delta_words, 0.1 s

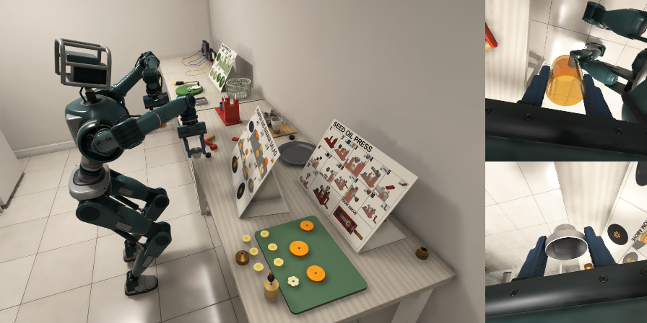R -220 626 1018, 12 93 -36, 95 0 33, 50. L -419 587 1272, 0 100 0, -94 0 -33, 45. Base. Camera 785, -3 55 83, 100 5 0

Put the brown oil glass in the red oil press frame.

R right 0 close 6 L right 0 close 7 B495523500
